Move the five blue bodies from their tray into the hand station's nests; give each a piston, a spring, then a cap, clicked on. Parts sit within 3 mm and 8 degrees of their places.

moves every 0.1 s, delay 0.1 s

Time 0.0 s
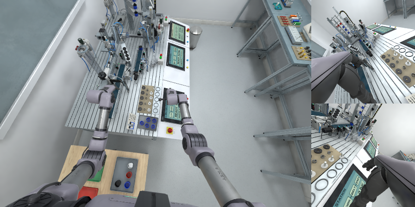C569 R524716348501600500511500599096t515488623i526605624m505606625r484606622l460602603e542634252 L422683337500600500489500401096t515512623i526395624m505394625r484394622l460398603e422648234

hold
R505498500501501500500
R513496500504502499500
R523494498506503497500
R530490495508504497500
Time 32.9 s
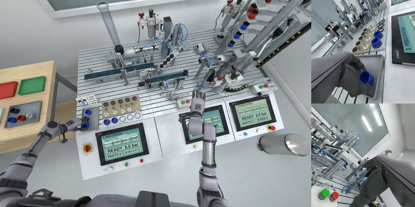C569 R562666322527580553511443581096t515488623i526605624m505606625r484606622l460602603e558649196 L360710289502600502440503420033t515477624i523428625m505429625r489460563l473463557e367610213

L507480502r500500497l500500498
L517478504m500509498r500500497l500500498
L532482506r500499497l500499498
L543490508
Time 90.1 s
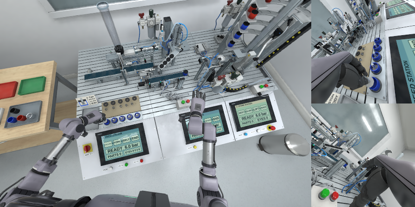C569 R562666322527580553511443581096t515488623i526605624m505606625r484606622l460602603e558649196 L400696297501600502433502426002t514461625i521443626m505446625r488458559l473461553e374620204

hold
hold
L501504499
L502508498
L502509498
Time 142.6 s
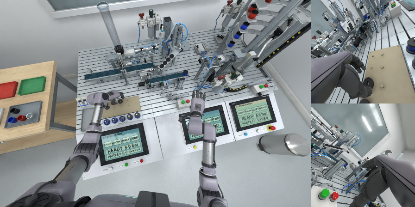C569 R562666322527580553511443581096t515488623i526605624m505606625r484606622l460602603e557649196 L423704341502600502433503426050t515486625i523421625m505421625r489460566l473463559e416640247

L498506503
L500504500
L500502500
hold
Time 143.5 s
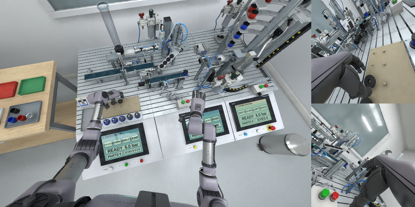C569 R562666322527580553511443581096t515488623i526605624m505606625r484606622l460602603e557649196 L422708342502600502433503426050t515486625i523421625m505421625r489460566l473463559e417639249

L500511500t500498500i500502500m500502500
L500508500t500494500i500505500m500505500
L500505500i499508500
Lt500495500i500505500m500505500
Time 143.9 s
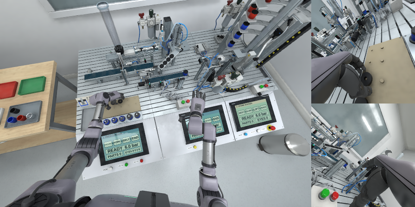C569 R562666322527580553511443581096t515488623i526605624m505606625r484606622l460602603e557649196 L422713342502600502433503426043t515482625i523424625m505424625r489460566l473463559e418639251

Lt500495500i500505500m500505500
Lt500495500m500505500
Lt500496499m500501499
Lt500492498i500505499m500502499r500500498l500499498
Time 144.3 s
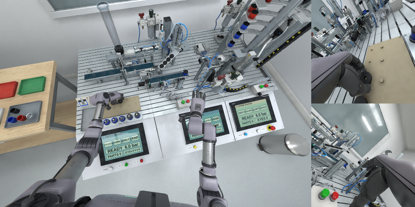C569 R562666322527580553511443581096t515488623i526605624m505606625r484606622l460602603e557649196 L422713342502600502433503426034t515478625i523429626m505430625r489460566l473463559e418639251

Lt501487497i499508498m500505498r500500497l500500497
L500499500t501487497r500500497
L500493500t502487497i499509498m500507498r500500497l500500498
L500485499m500506499r500500497l500500498
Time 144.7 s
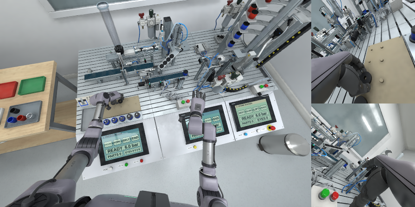C569 R562666322527580553511443581096t515488623i526605624m505606625r484606622l460602603e557649196 L422712342502600502433503426031t515476624i523430625m505430624r489460563l473463557e417639250

L501477493r500500497l500500498
L503472486r500500497l500500498
L506476471
L510483460r500499497l500499498
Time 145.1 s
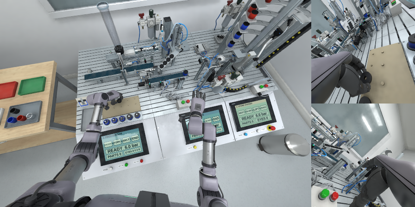C569 R562666322527580553511443581096t515488623i526605624m505606625r484606622l460602603e558649196 L422703339501600502433503426031t515476624i523430625m505431625r489460559l473462554e415641243

L511491452
L511497451
L511500454r500499499l500499499
L510501461
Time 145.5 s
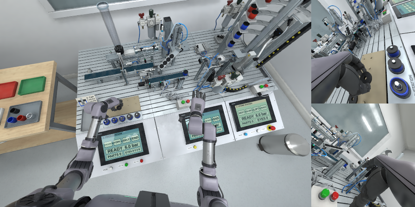C569 R562666322527580553511443581096t515488623i526605624m505606625r484606622l460602603e558649196 L427698318501600503433503426031t515476624i523430625m505431625r488459557l473461552e409644218

L508501468
L505502477t501487497r500499500l500499499
L503502485
L502502492
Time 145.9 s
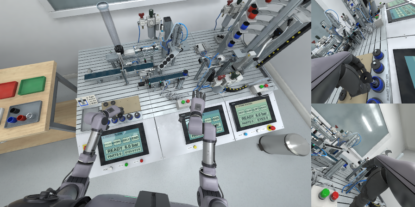C569 R562666322527580553511443581096t515488623i526605624m505606625r484606622l460602603e558649196 L430699305501600502433503426031t515476624i523430625m505431625r488457556l472460551e408644207

L501501497
hold
L500500499
hold
hold
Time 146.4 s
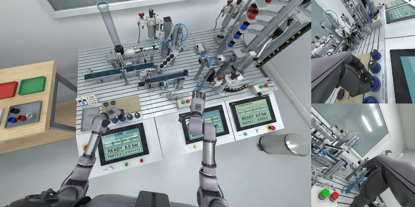C569 R562666322527580553511443581096t515488623i526605624m505606625r484606622l460602603e557649196 L430699304502600502433503426031t515476624i523430625m505431625r488457556l472460551e408644206

hold
L500502500
L500505500
L500507500
L500507500
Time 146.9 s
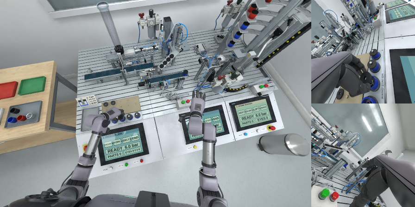C569 R562666322527580553511443581096t515488623i526605624m505606625r484606622l460602603e557649196 L430701304502600502433503426031t515476624i523430625m505431625r488457556l472460551e409644206

L500509500
L500510501
L500508500
L500507500
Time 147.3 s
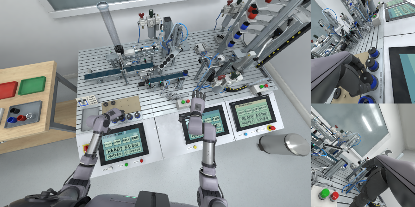C569 R562666322527580553511443581096t515488623i526605624m505606625r484606622l460602603e557649196 L430705304502600502433503426031t515476624i523430625m505431625r488457556l472460551e411644207

L500506500
L500504500
L500503500
L500504500
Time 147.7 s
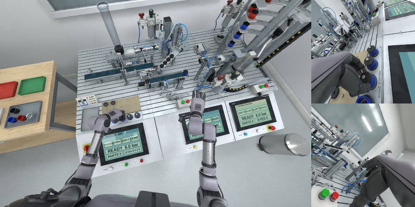C569 R562666322527580553511443581096t515488623i526605624m505606625r484606622l460602603e557649196 L430707304502600502433503426031t515476624i523430625m505431625r488457556l472460551e411645207

hold
hold
L500499499
L500496499
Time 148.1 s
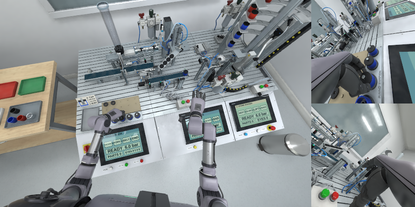C569 R562666322527580553511443581096t515488623i526605624m505606625r484606622l460602603e557649196 L430707304502600502433503426031t515477624i523430625m505431625r488457556l472460551e411645207

L500496500
L500497500
hold
hold
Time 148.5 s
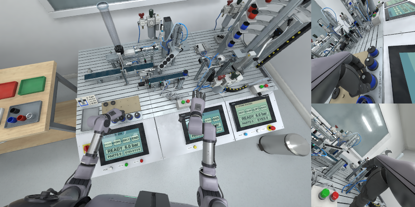C569 R562666322527580553511443581096t515488623i526605624m505606625r484606622l460602603e557649196 L430705304502600502433503426031t515477624i523430625m505431625r488457556l472460551e411645207

L500501500
L500503499t501490498i500506499m500504499
L501504499t500497500i500502500m500501500
L501504499t500501500i500499500m500499500
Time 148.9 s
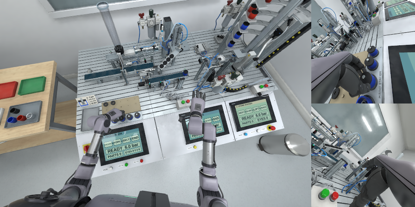C569 R562666322527580553511443581096t515488623i526605624m505606625r484606622l460602603e557649196 L430706303502600502433503426032t515477624i523430625m505431625r488457556l472460551e411645207

L500502500
Lt500501500i500499500m500499500
Li500499500m500499500
Lt501503500i500497500m500497500
Lt501506500i501494500m500493500r500501503l500501502
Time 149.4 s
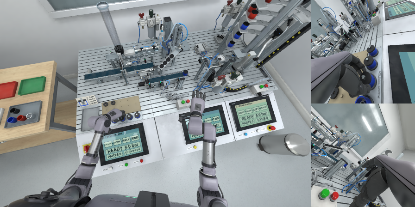C569 R562666322527580553511443581096t515488623i526605624m505606625r484606622l460602603e557649196 L430707304502600502433503426036t515479624i523428625m505429625r488457556l472460551e412645207

Lt500505500m500493500r500501505l500501504
Lm500496500r500501505l500501504
L500497500r500501505l500501505
L500490500t500502500i500498500m500499500r500501504l500501504
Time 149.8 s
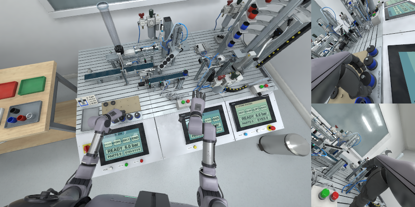C569 R562666322527580553511443581096t515488623i526605624m505606625r484606622l460602603e557649196 L431707303502600502433503426047t515484624i523422625m505422625r488458561l473461555e411645207

L497486504r500501504l500501503
L490488514i500499500r500501502l500501502
L483492526
L476496537
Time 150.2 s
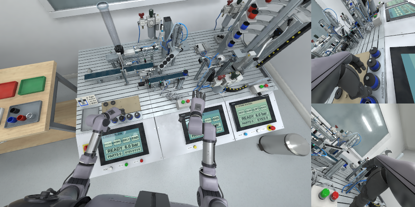C569 R562666322527580553511443581096t515488623i526605624m505606625r484606622l460602603e557649196 L428702307502600502433503426050t515486624i523421625m505421625r489460566l473463559e407644212

L472498542
L471499543
L472500541
L474503538
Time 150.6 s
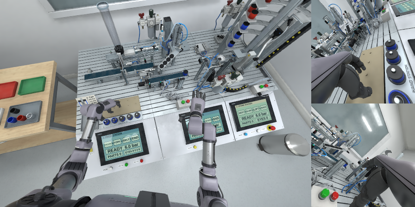C569 R562666322527580553511443581096t515488623i526605624m505606625r484606622l460602603e557649196 L416701325502600502433503426050t515486624i523421625m505421625r489460566l473463559e404640231

L478505532
L484508523
L490509514
L496508507
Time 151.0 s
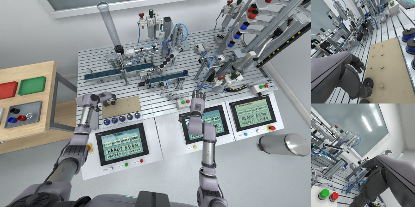C569 R562666322527580553511443581096t515488623i526605624m505606625r484606622l460602603e557649196 L408704338502600502433503426050t515486624i523421625m505421625r489460566l473463559e405637245

L499505503
L500503501
hold
hold
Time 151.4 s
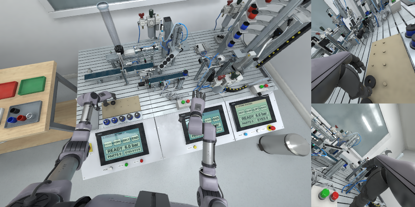C569 R562666322527580553511443581096t515488623i526605624m505606625r484606622l460602603e557649196 L407706339502600502433503426050t515486624i523421625m505421625r489460566l473463559e406636247

hold
hold
L499507499499500500500
L499513499
L500514500
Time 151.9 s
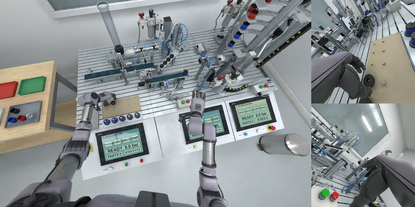C569 R562666322527580553511443581096t515488623i526605624m505606625r484606622l460602603e558649196 L407709339502600501433502426050t515486624i523421625m505421625r489460566l473463559e407636248

L500512500t500498500i500502500m500502500
L499508500t500494500i500505500m500505500
L500504501t500495500
Lt500495500i500505500m500505500
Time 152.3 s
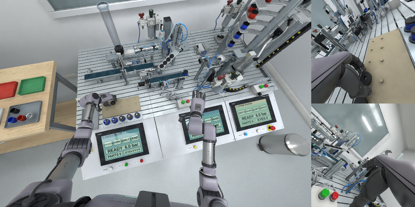C569 R562666322527580553511443581096t515488623i526605624m505606625r484606622l460602603e557649196 L406713339502600501433502426042t515481624i523425625m505425625r489460566l473463559e408636250

L500500500t500496500i499505500m500505500
Lt500496500i500505500m500505500
Lt500499500i500501500m500501500
Lt500495499i500503499m500501499
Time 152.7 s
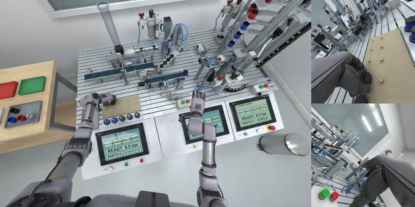C569 R562666322527580553511443581096t515488623i526605624m505606625r484606622l460602603e557649196 L406713339502600501433502426034t515479625i523429626m505430625r489460566l473463559e408636250

Lt501489498i500505499m500504499r500500497l500500498
L500499500t501486497i499507498m500506498
L500493500r500500497l500500497
L500486499t501487497i499509498m500507498r500500497
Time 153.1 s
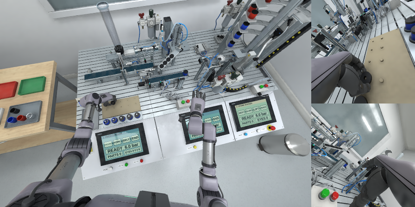C569 R562666322527580553511443581096t515488623i526605624m505606625r484606622l460602603e557649196 L407712339502600501433502426031t515476624i523430625m505431625r489460563l473463557e408636249

L501477493l500500498
L503473485r500500497l500500498
L506476472t501486497i499508499r500499497l500500498
L509483460
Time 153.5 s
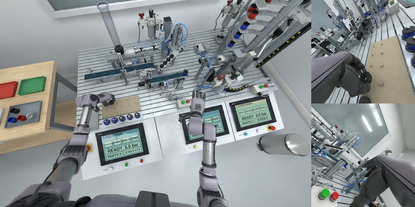C569 R562666322527580553511443581096t515488623i526605624m505606625r484606622l460602603e558649196 L408701333501600502433502426031t515477624i523430625m505431625r489459559l473463554e402638237

L511490451r500499498l500499498
L511497450
L511500455
L510501459t502488497i499507498m500505498r500499499l500499499
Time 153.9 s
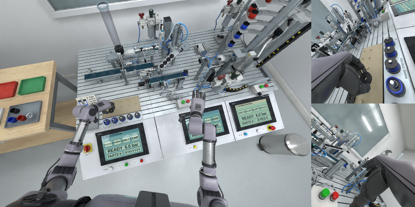C569 R562666322527580553511443581096t515488623i526605624m505606625r484606622l460602603e558649196 L413698312501600502433502426031t515477624i523430626m505431625r488459557l473462553e394637215

L507501469m500505499
L505501476r500499499l500499499
L503501486t501487498l500499499
L502502492t501486497
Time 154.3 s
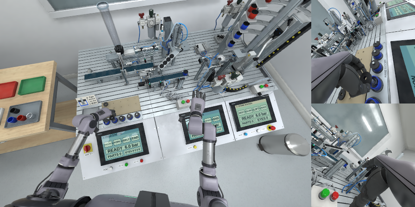C569 R562666322527580553511443581096t515488623i526605624m505606625r484606622l460602603e558649196 L415699301502600502433502426031t515477624i523430625m505431625r488457556l472460551e391634205

hold
L500501499
Lt502487497
L500500500
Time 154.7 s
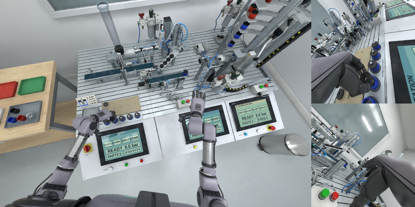C569 R562666322527580553511443581096t515488623i526605624m505606625r484606622l460602603e557649196 L415699300502600501433502426031t515477624i523430625m505431625r488457556l472460551e391634204

hold
hold
L500502500
L500505500
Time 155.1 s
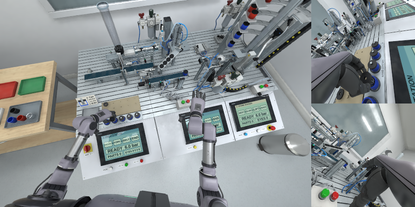C569 R562666322527580553511443581096t515488623i526605624m505606625r484606622l460602603e557649196 L415700300502600501433502426031t515477624i523430625m505431625r488457556l472460551e391634205

L500507500
L501507500
L500508500
L500510500
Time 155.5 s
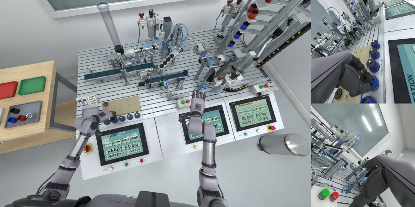C569 R562666322527580553511443581096t515488623i526605624m505606625r484606622l460602603e557649196 L415703300502600501433502426031t515477624i523430625m505431625r488457556l472460551e393636205

L500509500
L500507500
L500505500
L500504500
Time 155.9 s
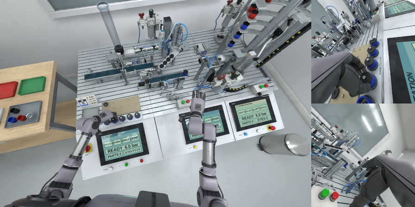C569 R562666322527580553511443581096t515488623i526605624m505606625r484606622l460602603e557649196 L415706300502600501433502426031t515477624i523430625m505431625r488457556l472460551e395637205

L500504500
L500504500
hold
hold
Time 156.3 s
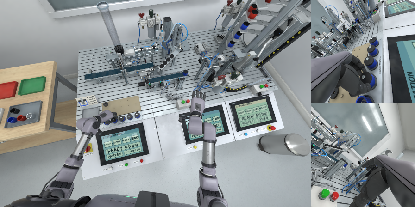C569 R562666322527580553511443581096t515488623i526605624m505606625r484606622l460602603e557649196 L415707301502600501433502426031t515477624i523430625m505431625r488457556l472460551e396637206

L500499499
L500496499
L500496499
L500497500
L500498500t500486497m500506498
